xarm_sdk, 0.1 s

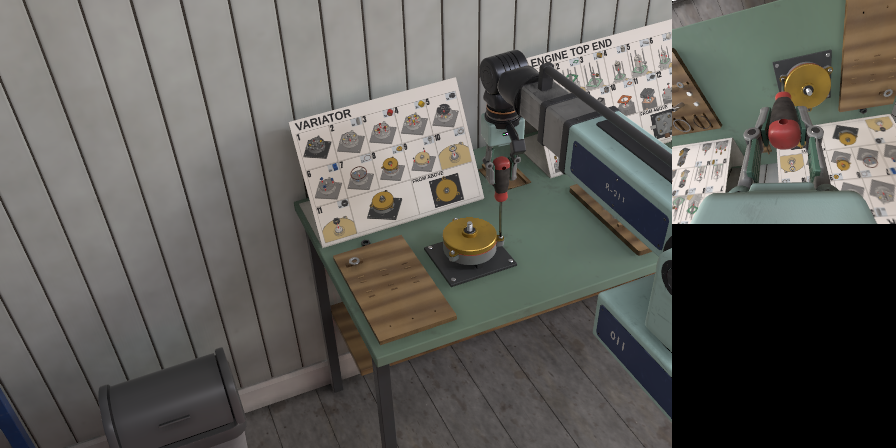R 63 -570 219, 0 0 -100, 99 -16 0, 31. Base. Camera 714 546 1120, -20 -76 -62, -94 33 -11
arm.set_servo_cartesian([63.2, -569.6, 219.0, -179.9, -0.2, 80.7])
arm.set_gripper_position(277)
base.move(0.0, 0.0, 0.0)

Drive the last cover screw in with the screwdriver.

arm.set_servo_cartesian([61.8, -571.0, 216.0, -179.9, -0.2, 41.7])
arm.set_gripper_position(200)
base.move(-0.1, 0.0, 0.0)
